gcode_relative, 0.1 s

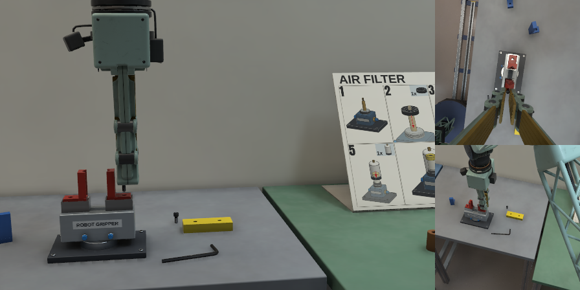R 614 -574 133, 0 0 -100, -2 -100 0, 8. Camera 597 257 336, -15 -97 -20, -99 15 0

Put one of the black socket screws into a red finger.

G91 G1 X-0.6 Y-0.4 Z-1.4 A0.0 B0.0 C0.0 S0.0
